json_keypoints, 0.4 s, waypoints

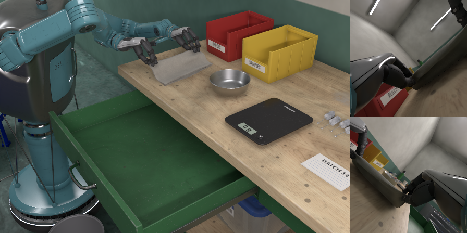R 557 -52 217, 65 -29 -70, 64 -28 71, 1, tips 15 36 124, 21 53 126, 4 52 126. L 685 103 203, 64 -52 -57, -44 36 -82, 1, tips 15 -37 125, 19 -53 126, 4 -53 126. Camera 928 -1336 846, -19 82 -55, 98 20 -4
{"right": {"points": [478.6, -16.4, 300.8, 550.0, -48.8, 209.3, 563.3, -54.6, 224.2], "thumb": [15.2, 36.3, 124.0], "index": [21.4, 52.5, 126.0], "middle": [3.5, 51.5, 125.8]}, "left": {"points": [608.9, 164.9, 271.0, 680.8, 106.4, 194.1, 690.0, 98.8, 211.3], "thumb": [14.9, -37.0, 125.0], "index": [19.4, -52.7, 126.2], "middle": [4.4, -53.1, 125.8]}}

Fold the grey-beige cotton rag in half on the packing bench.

{"right": {"points": [470.2, -8.5, 290.8, 532.2, -36.1, 191.3, 546.4, -42.4, 204.0], "thumb": [17.0, 53.0, 118.1], "index": [20.3, 39.4, 120.8], "middle": [4.2, 45.5, 122.7]}, "left": {"points": [604.3, 166.7, 273.5, 664.9, 117.0, 182.1, 675.8, 108.2, 196.3], "thumb": [16.7, -55.4, 118.5], "index": [19.4, -38.3, 120.5], "middle": [4.1, -47.5, 122.7]}}
